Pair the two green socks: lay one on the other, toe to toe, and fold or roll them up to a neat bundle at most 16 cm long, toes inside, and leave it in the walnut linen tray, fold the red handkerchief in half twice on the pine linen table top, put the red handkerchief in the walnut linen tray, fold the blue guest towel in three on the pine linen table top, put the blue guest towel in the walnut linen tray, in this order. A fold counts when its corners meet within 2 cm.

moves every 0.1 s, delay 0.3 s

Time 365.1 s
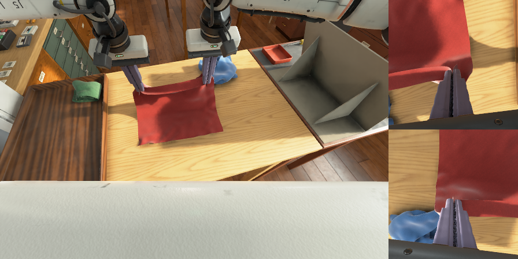C560 R509590355496598518401498488002e576521303 L452592343497599517401499490002e394516290 E500560

R502508492500498499500 L501506491
R502509491500498499500 L502508489500499500500
R501510490500498499500 L502509488
R501510490 L502510488500499500500
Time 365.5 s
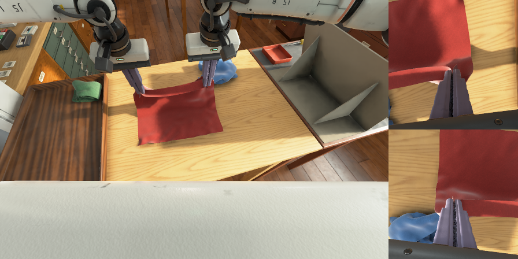C560 R509591353497598518401499487002e576521303 L453593341497599517401499489002e394515290 E500560

R502510489500499499500e503499499 L503510488
R503511489500499498500 L503510487500499500500
R502511488500499497500 L502511486
R503512487500500497500 L503512485
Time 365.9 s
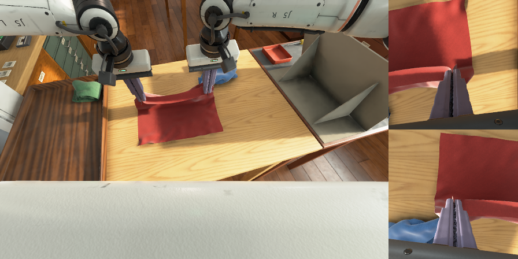C560 R510596348498598518401501485002e578523302 L454597336497598517401499488002e392517290 E500560

R503513487500501497500 L503512485
R503513487500501497500 L503512485
R503513486500500497500 L503512485499500501500
R502512486501500497500 L503512486
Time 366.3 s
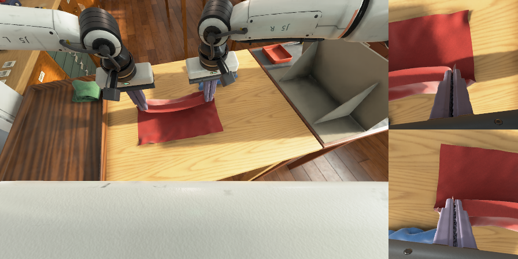C560 R511601343502598518401505484002e578522302 L455602330497598517401499487002e392518289 E500560

R502511487 L503512487e503501503
R502511488500500497500 L503512487
R503511489500501497500 L502511488
R502511488501501497500 L502512488500499501500
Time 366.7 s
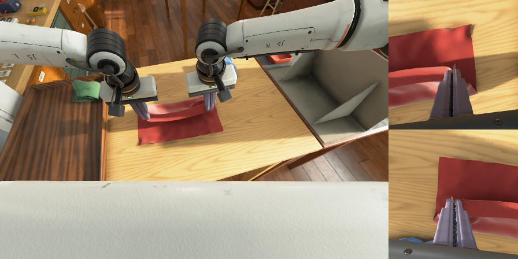C560 R512606337506598519402509485002e577524303 L456608324496599516401498487002e392520290 E500560

R502511489501500496500 L502511488
R502511490500500496500 L502510488
R502510491500501497500 L502509489
R502508492501501497500 L502508491
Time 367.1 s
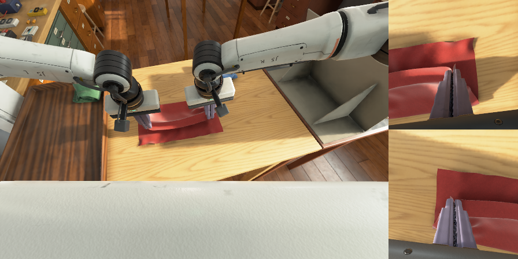C560 R513612332511597520402514486002e576526303 L457614318495598517401497486002e393522291 E500560

R502506493501501496500 L502506493500500501500
R501504495 L501504495
R500502498500500499500
hold
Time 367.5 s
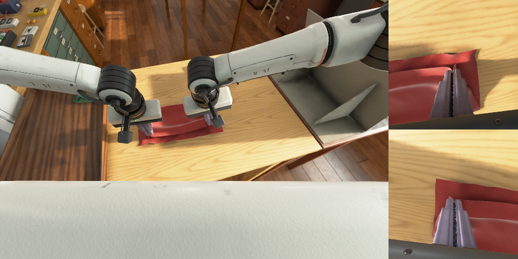C560 R513616328516597521403519487002e573528304 L458617314494598517401497486002e393525292 E500560

hold
hold
R500503499499500502500 L499503499499500500500
R500505498498499503500 L499505497498500499500
R500507497497499504500 L499507495498500499500
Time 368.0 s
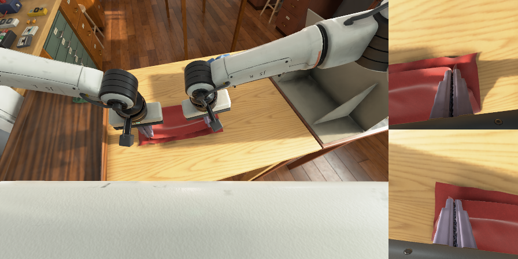C560 R514617327518596521403521488002e571528304 L458618313494598517401496486002e394525292 E500560

R500507496497500504500 L499507495498500499500
R500508496497499504500 L499507496498501499500
R500507497497499504500 L499507497497501499500
R500506498496500505500 L500507497497500499500
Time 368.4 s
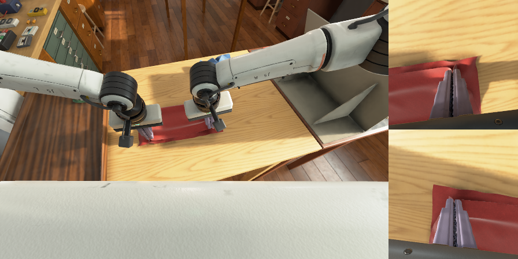C560 R514619326513598518402516486002e574529304 L458620311495599514401497486002e393526292 E500560

R500506499496500505500 L500506498498500499500
R500506500497499505500 L500505499498500499500
R500505499497499505500 L500505500498500498500
R500504499497500505500 L500505499498500498500
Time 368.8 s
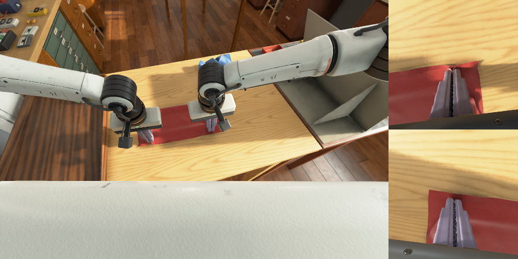C560 R514622325506599513401508485002e578532303 L458623310496599510401498487002e393528292 E500560

R500503499497500504500 L500503499498500499500
R500502500498499503500 L500504499
hold
hold
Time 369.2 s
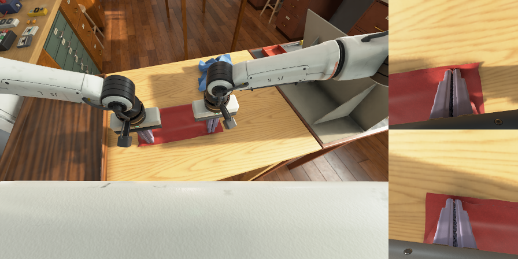C560 R514624325499600508401500484002e583534302 L458625310499600508401500487002e392529291 E500560

hold
R500500500500501500514 L500504499499500500514
R500500500500500500506 L500504499499500500506
R501500501500500500509 L499504499499500500509
R502500501 L498504498
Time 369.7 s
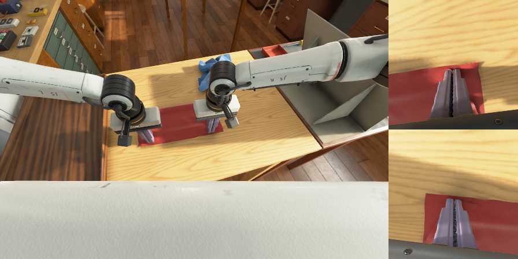C560 R514625325497600507401498483002e584535301 L458625310498600507401499487002e392529291 E500560

R502500500500500500506 L497504498499500499514
R502500500 L498501499
R503500500500500500505 L497501499500500500505
R503500501 L497501500
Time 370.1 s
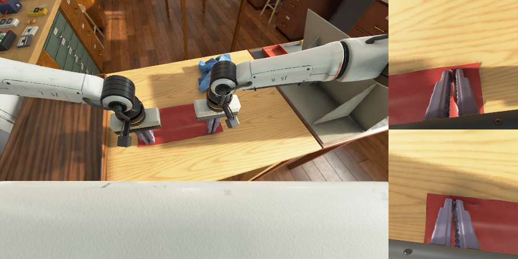C560 R515624325497600507401498484015e584535301 L457625310499600507401499487016e391530291 E500560

R503500501500500500505 L496501500500500501505
R502501501 L496501499
R502501501500500500505 L496501499500500500505
R503501501 L496501500
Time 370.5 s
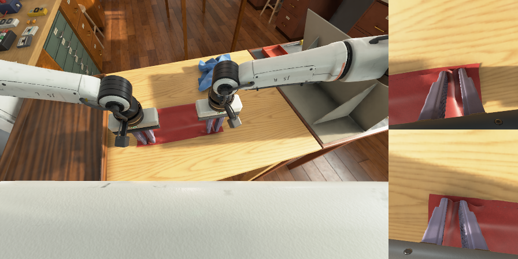C560 R516624325497600507401498484026e586535301 L456625310499600507401500487026e390530290 E500560

R503500500500500500504 L496501500500500500504
R503500500 L496501499
R503500500500500500505 L496501499500500501505
R503500500 L496501499
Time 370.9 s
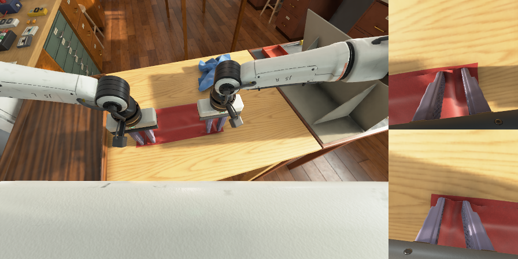C560 R517625326497600507401498484035e586535300 L455625310499600507401500487035e389530289 E500560

hold
hold
L499501499
hold
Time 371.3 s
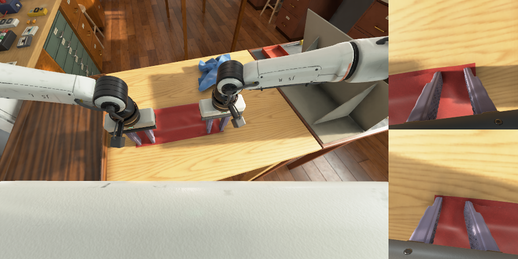C560 R518624326497600507401498484040e588535300 L454625309499600507401500487040e388530288 E500560

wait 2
R500495500499501499500 L499496500
R500490500499502499500 L499491500
R500487500499503500500 L500487501
R500486500499503500500 L500485501
R499485500500503500500 L500485502e499489498
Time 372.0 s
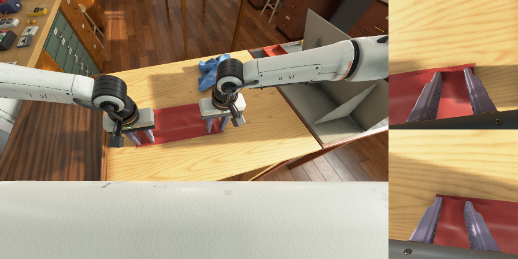C560 R518623326498600507401499485040e588534300 L453624309499600507401500487040e388529288 E500560

R500487500500505500500 L499488502
R500490500499516501500 L499491503498500500500
R499492500498528502500 L500492505497500499500
R499493500498533502500 L500494508496500499500
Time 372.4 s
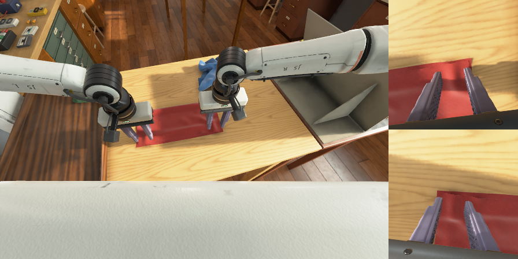C560 R518617326498600506401499490040e588531300 L453618310499600507401500487040e387526287 E500560

R499494500498533502500 L501494510496500499500
R498494500498533502500e499496500 L502494513496500499500
R497494500498534502500 L501494515496500500504
R495494500498534502500 L501495516496500500500
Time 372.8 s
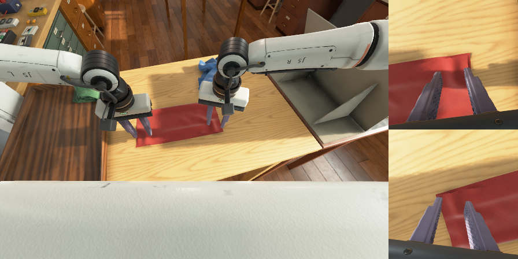C560 R519613326498600505405496530040e589530299 L453614313500600502401500487040e387524287 E500560

R495494500498533502500 L502496518497500499500
R495495499498533502500 L503497519497499499500
R495496499498533502500 L503498519496500499500
R494497499498533502500 L503498519496500499497e514499510
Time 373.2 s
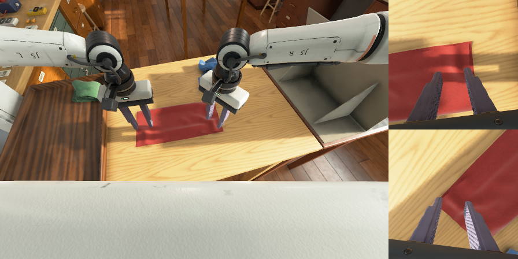C560 R519610325496600503432495573040e588528299 L454611319501600496401500487040e390523289 E500560

R494498499498533502500 L504498518497500500500
R493498499498533502500 L504498517497500500500
R493499499499533502500 L505499516496500499500
R491501500500533502500 L507500516496499499500
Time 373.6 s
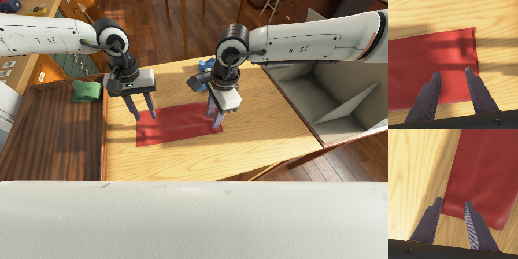C560 R517609323495600502475496597040e588528300 L455610328502599490401501486044e395524293 E500560

R488502499501531502500e494497502 L509501516496499499500
R485502499502530503500 L512503517496500499500
R482503499503531503500 L515504518496500500500
R480505497503531503500 L517504518496500500500
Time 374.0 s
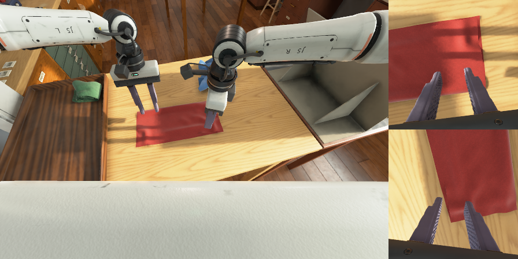C560 R514609322493600504525498597040e587529300 L458610335503599484401501486041e402526297 E500560

R479507496502531503500 L518505517496500499500
R478508496502531503500 L518505515497500499500
R479508498502531503500 L518506512497500499500
R481507498503531503500 L517506509496500499500
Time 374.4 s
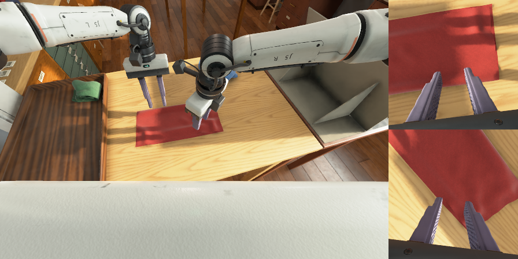C560 R505610319493599511566496575040e581528302 L465611343504597477401500486041e413530302 E500560

R483506498503529502500 L515506507496500499500
R486507499502520502500 L514506504
R487508499501510501500 L512507502499500500500
R488508500501505500500 L511507502499500500500
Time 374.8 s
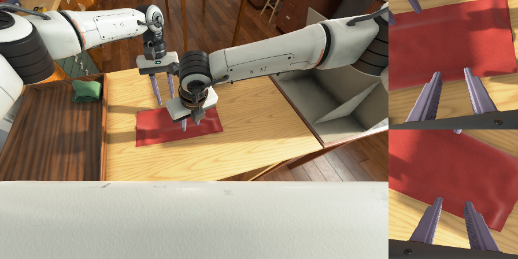C560 R495614317496598517593497538040e572530304 L472613348505595470401501486041e428535306 E500560

R489507501501505500500 L510508502499500500500
R491506501501505501500 L508507502499500500500
R493505501501504501500 L507505501499500500500
R496503500 L504503500
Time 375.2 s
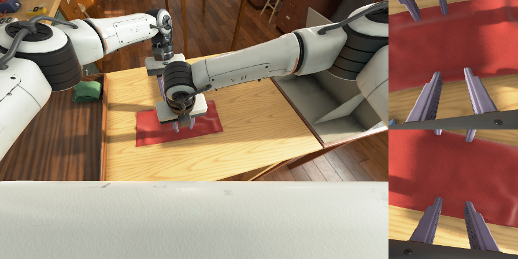C560 R489617317498598520597497522040e564533305 L478616349506594468401502486041e437539306 E500560

R498501500500501500500
L500500501500500500500
L500500501
hold
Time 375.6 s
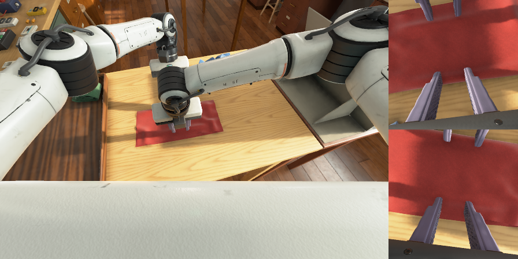C560 R486619317498598521598498517040e561535305 L480618349506594466401501486041e444542306 E500560

hold
R500504501 L499504500
R500508502499500500500 L499508500
R500510502 L500510500
R499510502499500500500 L499509500
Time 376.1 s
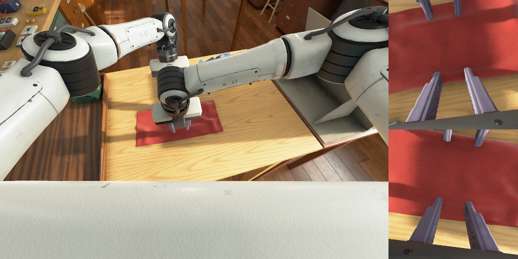C560 R486619317498598521599498517040e560535306 L480618349506594466401501486041e444542306 E500560

R499508501 L500508500
R500505500 L500505501
R500503500 L501504500
R500503500 L500504500
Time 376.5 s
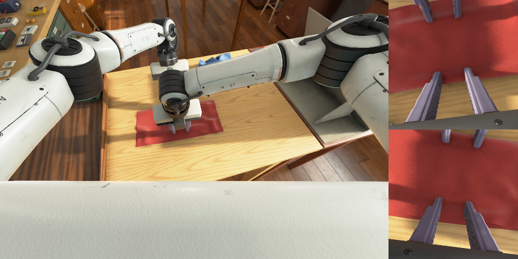C560 R486623318499598519599498517040e560537305 L479622349506594466401501486041e445544305 E500560

R500503500
hold
hold
hold
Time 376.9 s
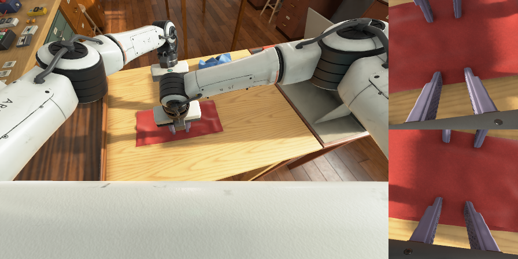C560 R486624318498598519599498517040e559538306 L479623349506594466401502486041e447545305 E500560

R500503500499500499497 L500504500500500500496
hold
R500503500500500500497 L500504500500500500496
R500503500500500500497
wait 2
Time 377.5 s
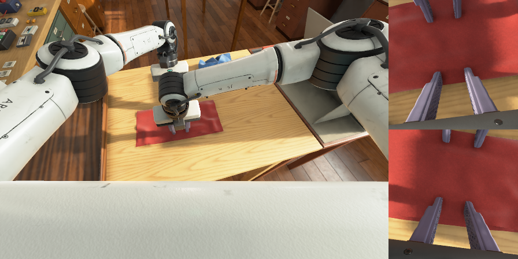C560 R486624318499598519599498517040e559538306 L479623350506594466401502486041e447545305 E500560

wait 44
R501503500500500500495 L500504500500500500495
hold
hold
hold
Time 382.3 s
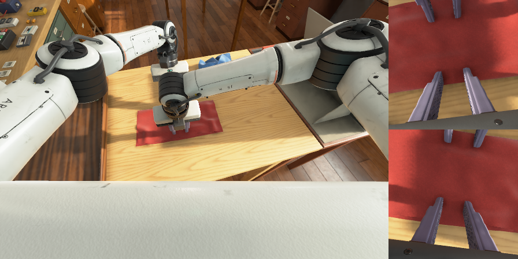C560 R486624318499598519599498517037e559538306 L480623350506594467401502486037e447545305 E500560

hold
hold
R501503500500500499495 L499504500499500500495
hold
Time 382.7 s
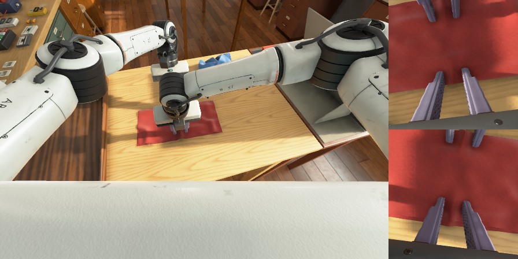C560 R486624318498598519599498517032e559538306 L480623350506594467401502486032e447545305 E500560

hold
hold
R501503500499500500495 L500504499500500501495
hold
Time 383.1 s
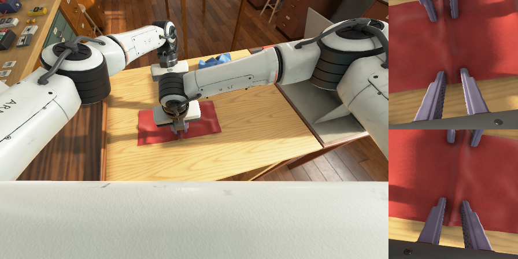C560 R486624318499598519599498517027e559538306 L479623350506594466401502486027e448546305 E500560

L500504500500500500500
hold
R500503500500500500495 L500504499500500500496
hold
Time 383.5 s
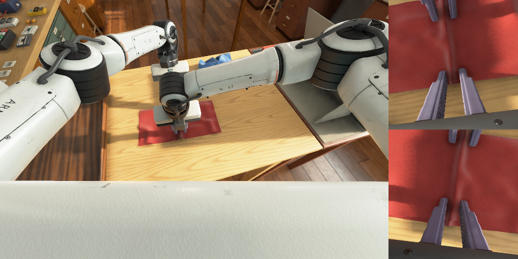C560 R486624318498598519599498517023e559538306 L480623350506594466401501486022e448546305 E500560

hold
hold
hold
hold
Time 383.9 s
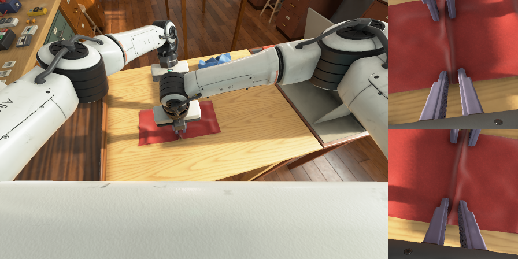C560 R486624318498598519599498517018e559538306 L480623350506594467401502486019e447545305 E500560

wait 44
R500503500500500500495 L499504499499500500495
hold
hold
hold
hold
L500504500
R500503500500500499495 L500504500500500500496
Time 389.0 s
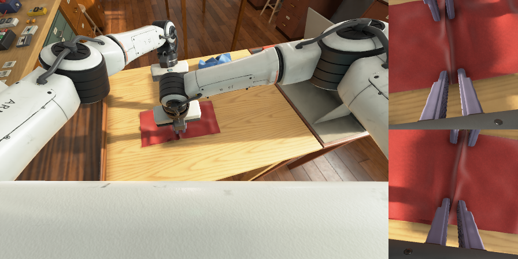C560 R486624318498598519599498517014e559538306 L479623350506594466401502486014e448546305 E500560

hold
R501503499499500500500 L499504500500500500497
hold
R500503499500500500497
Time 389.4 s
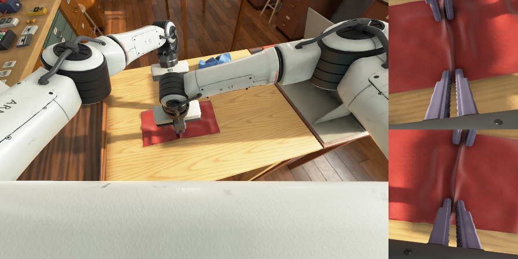C560 R486624318499598519599498517009e559538306 L480623350506594466401502486010e448546305 E500560

hold
R500503499499500500504
hold
R500503499499500500495
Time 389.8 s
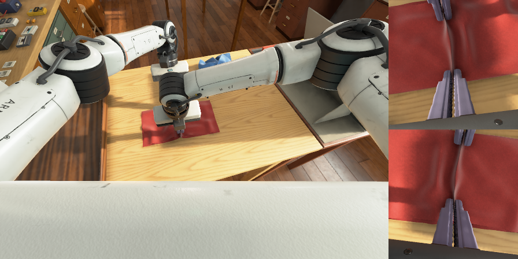C560 R486624318499598519599498517004e559538306 L480623350507594466401502486005e448546305 E500560

hold
hold
hold
hold
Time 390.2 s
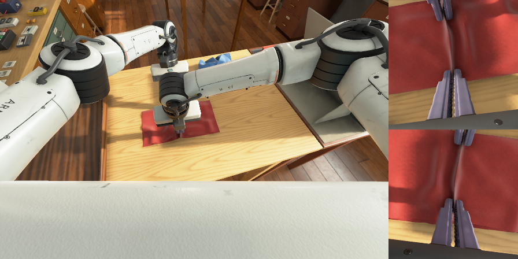C560 R486624318498598519599498517006e559538306 L480623350507594466401502486005e448546305 E500560

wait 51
R501501499 L499502500
R502498499e500495500 L499499500
R502495500 L499496500500500501495
R502493500 L500493500
R501490499 L501489499
